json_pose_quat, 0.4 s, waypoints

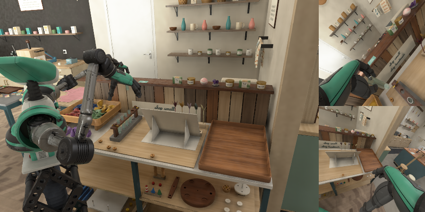R 361 -340 605, -1 26 -97, 100 0 -1, 96, tips 15 -12 123, 21 106 124, 4 106 125, -13 107 122, -28 104 102. L 621 490 442, 12 15 -98, -88 -44 -18, 18, tips 15 -30 124, 23 -63 125, 6 -63 125, -10 -43 56, -22 -42 51. Base. Camera 129 -1189 924, 39 83 -40, 90 -44 -5
{"right": {"position": [0.361, -0.340, 0.605], "rotation": [0.095, -0.700, -0.702, -0.090], "gripper": 0.096, "thumb": [0.015, -0.012, 0.123], "index": [0.021, 0.106, 0.124], "middle": [0.004, 0.106, 0.125], "ring": [-0.013, 0.107, 0.122], "little": [-0.028, 0.104, 0.102]}, "left": {"position": [0.621, 0.490, 0.442], "rotation": [0.098, -0.847, 0.522, -0.011], "gripper": 0.018, "thumb": [0.015, -0.030, 0.124], "index": [0.023, -0.063, 0.125], "middle": [0.006, -0.063, 0.125], "ring": [-0.010, -0.043, 0.056], "little": [-0.022, -0.042, 0.051]}, "base": [0.000, 0.000, 0.000]}

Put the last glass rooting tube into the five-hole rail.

{"right": {"position": [0.361, -0.342, 0.605], "rotation": [0.096, -0.700, -0.702, -0.090]}, "left": {"position": [0.621, 0.488, 0.443], "rotation": [0.099, -0.847, 0.522, -0.010], "gripper": 0.003, "thumb": [0.016, -0.043, 0.120], "index": [0.022, -0.056, 0.122], "middle": [0.006, -0.057, 0.123], "ring": [-0.011, -0.042, 0.056], "little": [-0.021, -0.042, 0.051]}, "base": [-0.010, 0.026, -0.004]}
